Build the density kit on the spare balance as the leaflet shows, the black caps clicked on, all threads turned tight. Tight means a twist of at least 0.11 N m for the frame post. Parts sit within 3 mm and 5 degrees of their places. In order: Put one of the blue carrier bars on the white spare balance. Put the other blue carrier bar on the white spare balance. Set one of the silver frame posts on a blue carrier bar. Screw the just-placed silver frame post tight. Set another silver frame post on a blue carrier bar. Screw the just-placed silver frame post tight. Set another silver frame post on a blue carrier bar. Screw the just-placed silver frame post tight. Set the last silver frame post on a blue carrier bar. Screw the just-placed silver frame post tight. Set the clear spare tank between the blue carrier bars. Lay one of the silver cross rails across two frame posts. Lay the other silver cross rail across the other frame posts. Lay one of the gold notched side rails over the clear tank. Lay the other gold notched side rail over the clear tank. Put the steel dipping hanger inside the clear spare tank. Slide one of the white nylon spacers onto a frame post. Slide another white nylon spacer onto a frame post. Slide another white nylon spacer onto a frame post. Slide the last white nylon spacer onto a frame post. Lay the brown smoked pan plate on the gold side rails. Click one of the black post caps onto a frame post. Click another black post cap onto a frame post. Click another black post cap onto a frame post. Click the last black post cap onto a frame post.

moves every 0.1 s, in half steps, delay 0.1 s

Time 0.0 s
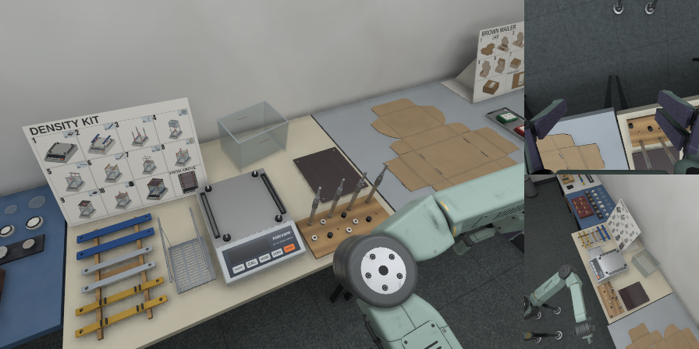C549 R623638319500600500401500483120e541597288

hold
R498494496
R496484492
R494464482
R490442468
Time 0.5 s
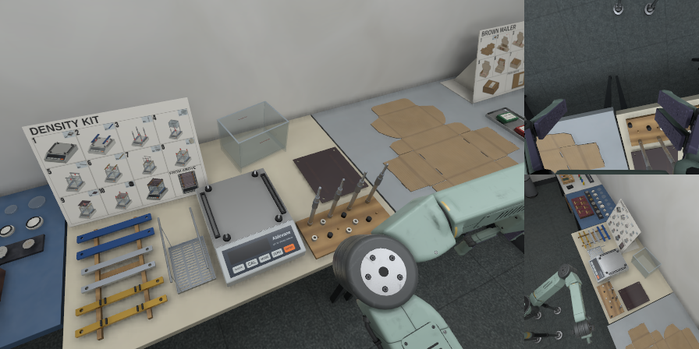C549 R622634317500600500401500483120e540595286

R486426460
R484418456
R484418456
R486424460
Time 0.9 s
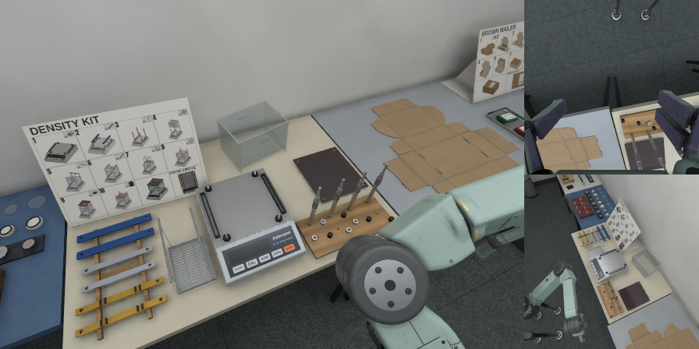C549 R619617308500600501401500483120e539587281

R490440468
R494462479
R495482491
R498494496
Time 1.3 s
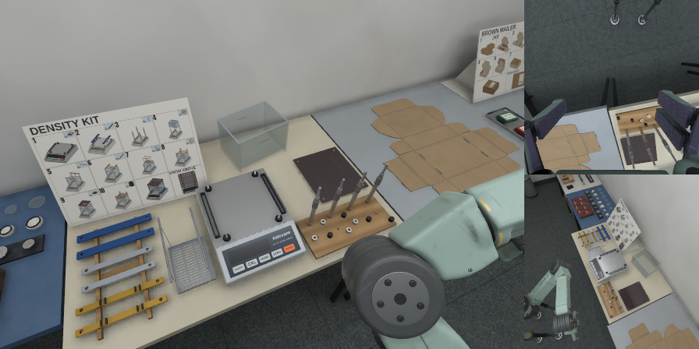C549 R617608303500600501401500483120e539584278

hold
hold
hold
B503500503
B512501510
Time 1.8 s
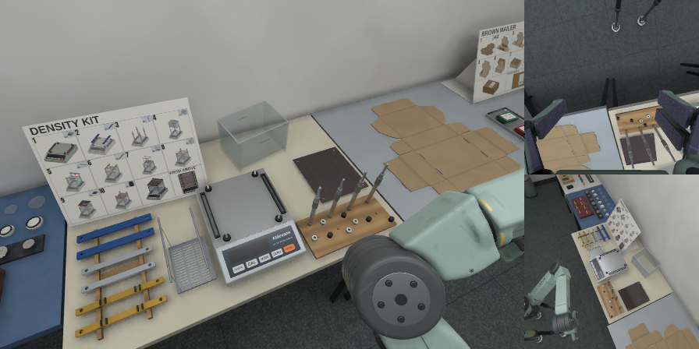C549 R617607303500600500402500483120e539583278

B523502520
R498502506 B535503530
B544504538
B552505546
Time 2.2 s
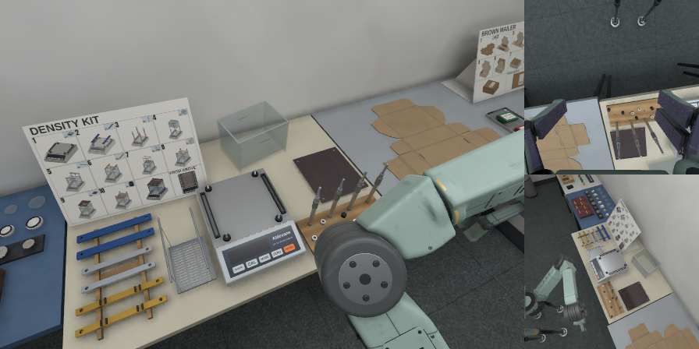C549 R601607318500600500403500474120e525583286

B557505551
B562506555
B565507556
B565507557
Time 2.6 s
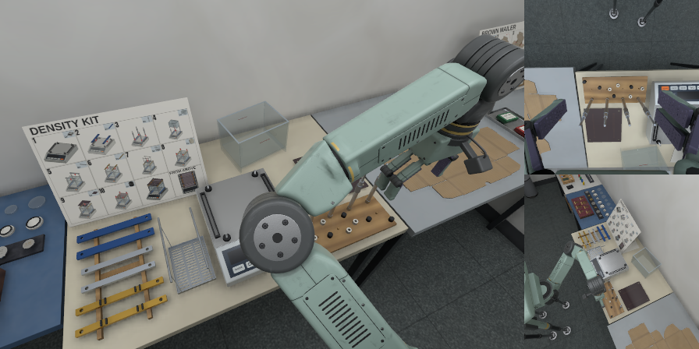C549 R568607342500600500409500459120e498583298

B563507556
B558506552
B551505545
B544504538
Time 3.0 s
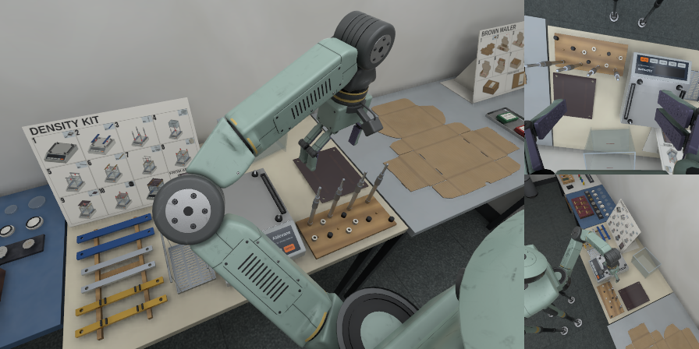C549 R531607360500600500417500445120e469583306

B533503529
B523502521
B511501510
hold
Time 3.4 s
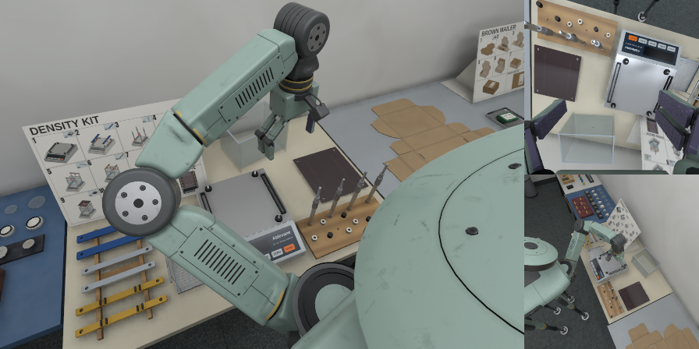C549 R516607366500600500420500440120e458584307

hold
R488500495500496500500 B500500500
R469502493500490500500
R443500487500484500500
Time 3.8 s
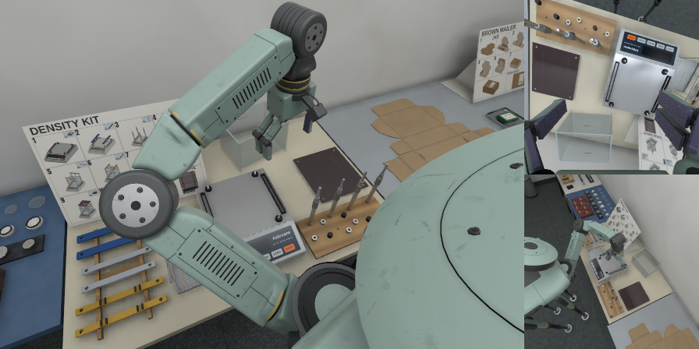C549 R513607365500600500423500437120e456584305

R421498479500476500500
R398500473500470500500
R386502471500466500500
R382504470500464500500e478514423
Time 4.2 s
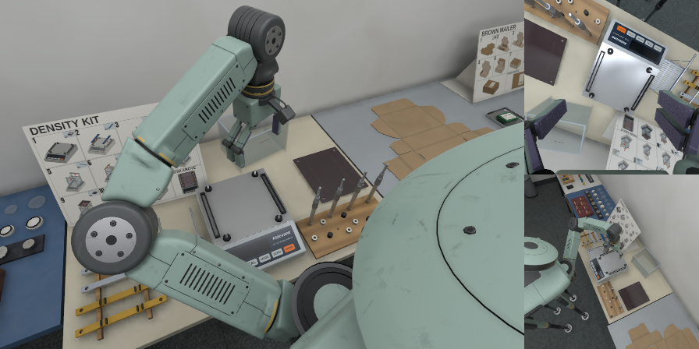C549 R492607359501600500438501422120e449589292

R383508469499464502460e487506422
R383518469499464502460e493502420
R388528470499464502460e502494419
R394540472499464502460e500504430
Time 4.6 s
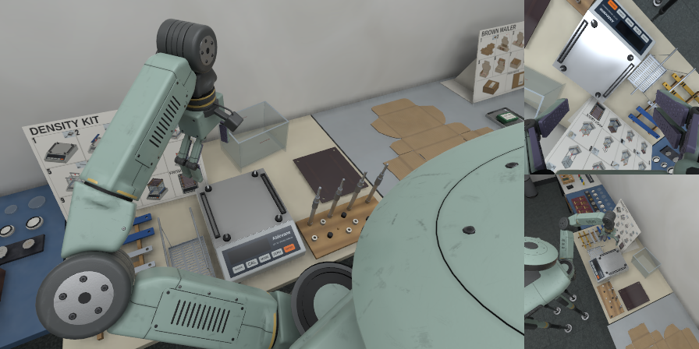C549 R470610354501600500458500409112e447590278

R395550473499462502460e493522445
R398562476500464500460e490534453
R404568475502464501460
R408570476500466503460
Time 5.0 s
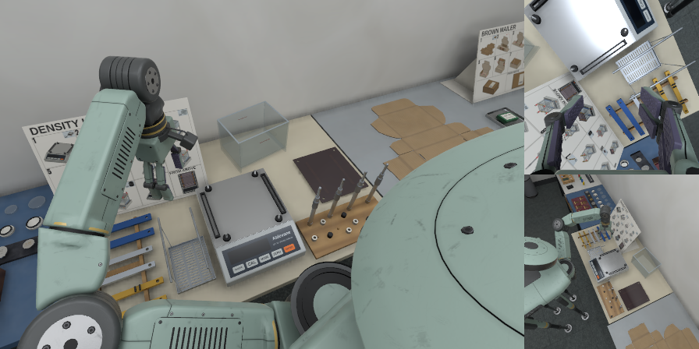C549 R444624347501600500488500401072e445596263

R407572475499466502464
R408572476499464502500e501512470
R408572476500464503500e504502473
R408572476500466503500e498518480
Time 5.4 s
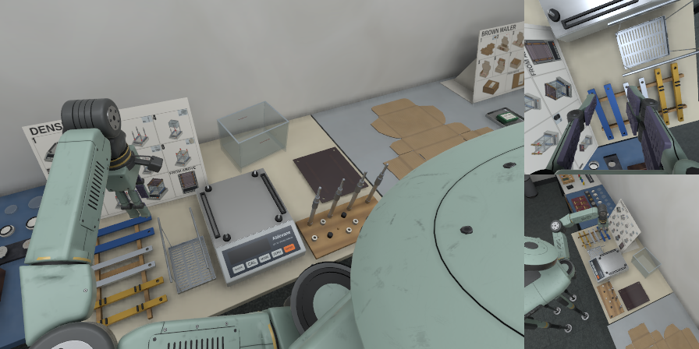C549 R424640341501600499515499401036e445600257

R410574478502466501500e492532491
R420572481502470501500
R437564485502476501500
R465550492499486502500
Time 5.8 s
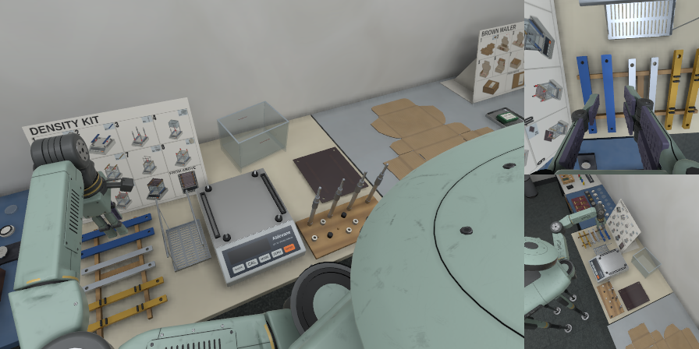C549 R406655337501600500537500407036e443608255

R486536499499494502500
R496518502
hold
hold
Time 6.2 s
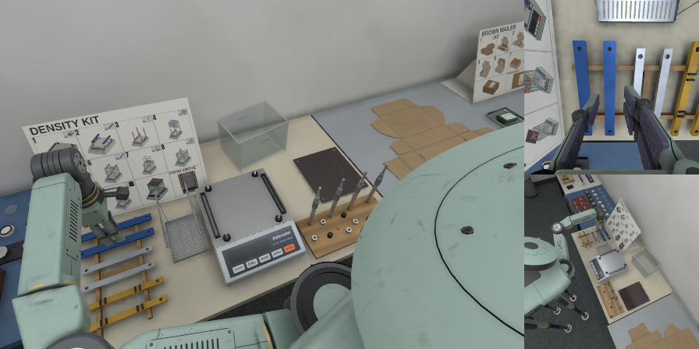C549 R404660336501600499540499408036e442610256

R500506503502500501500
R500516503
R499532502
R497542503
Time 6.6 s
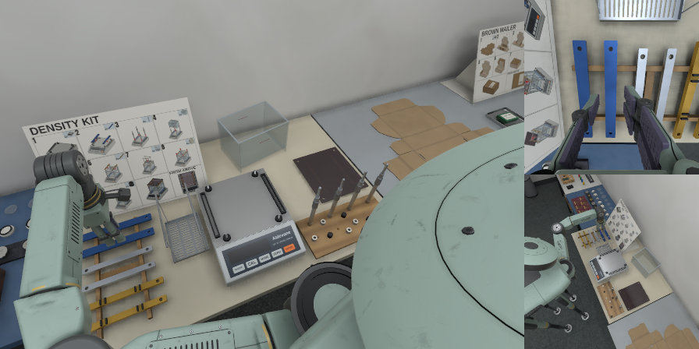C549 R404663337500600500540500408036e442611255

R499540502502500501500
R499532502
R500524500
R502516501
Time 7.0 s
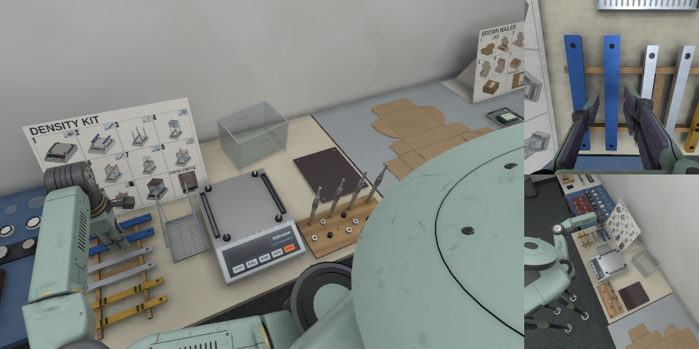C549 R404671337500600501540501408036e442615254

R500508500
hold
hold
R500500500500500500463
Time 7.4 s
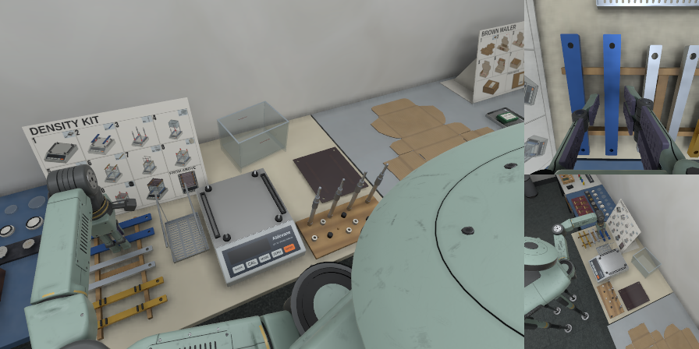C549 R404672337499600501540501408036e442616254

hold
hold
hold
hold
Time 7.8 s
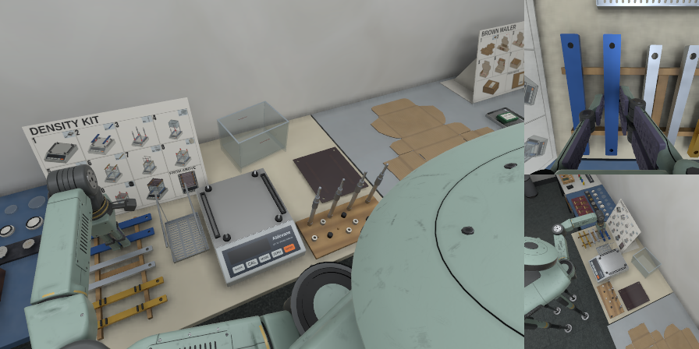C549 R404672337499600501540501408021e442616254

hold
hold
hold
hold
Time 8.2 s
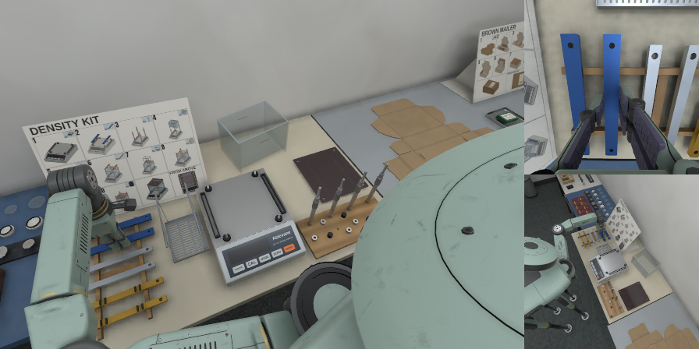C549 R404672337499600501540501408021e442616254

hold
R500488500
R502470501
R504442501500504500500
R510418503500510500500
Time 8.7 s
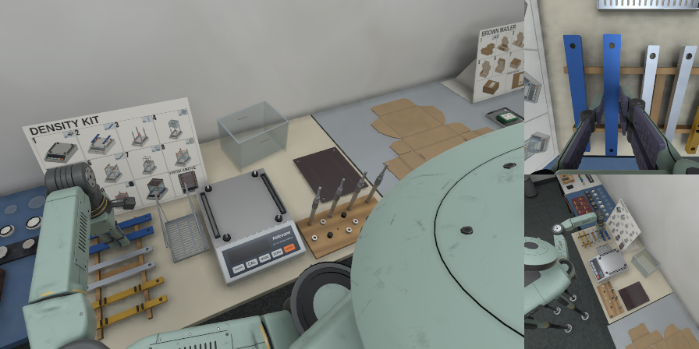C549 R404668337500600501539501408021e442613255

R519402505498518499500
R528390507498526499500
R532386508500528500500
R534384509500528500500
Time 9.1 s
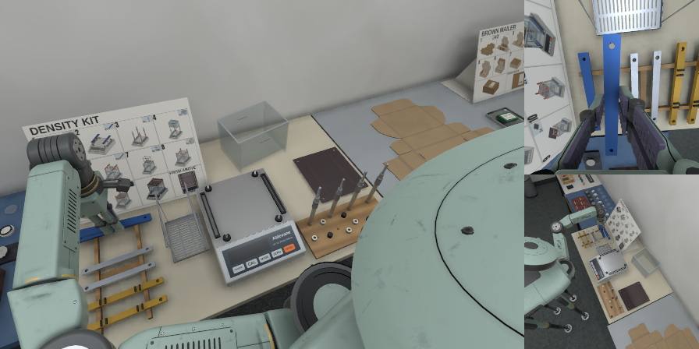C549 R409646338500600501525501403021e444602257

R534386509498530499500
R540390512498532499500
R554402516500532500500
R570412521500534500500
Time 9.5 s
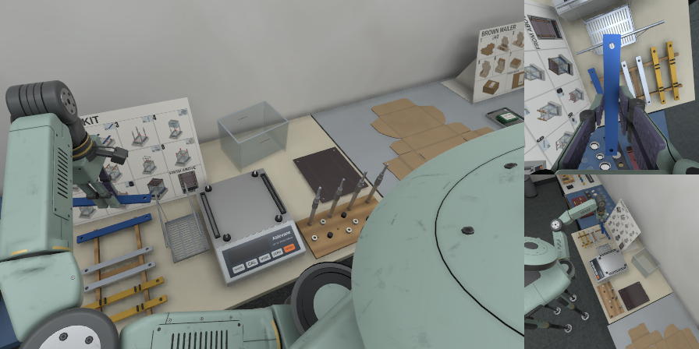C549 R417621341500600500502500400021e448591262

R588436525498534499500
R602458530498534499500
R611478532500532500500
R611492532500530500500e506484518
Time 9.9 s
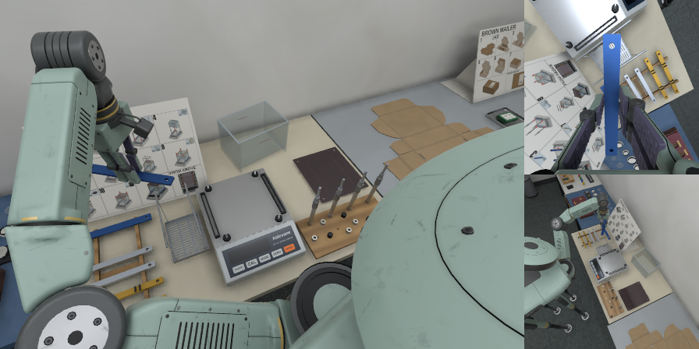C549 R435609346500600500478500402021e450587266

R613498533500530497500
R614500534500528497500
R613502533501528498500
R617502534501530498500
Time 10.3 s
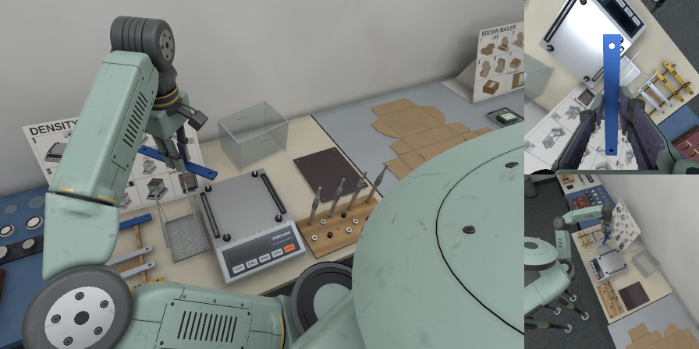C549 R463608354500600500455500411021e451583273

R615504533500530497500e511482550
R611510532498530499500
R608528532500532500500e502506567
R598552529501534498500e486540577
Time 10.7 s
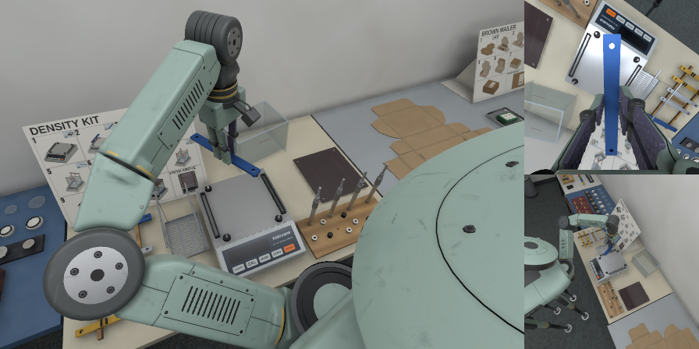C549 R488609361499600499435499424021e453581286

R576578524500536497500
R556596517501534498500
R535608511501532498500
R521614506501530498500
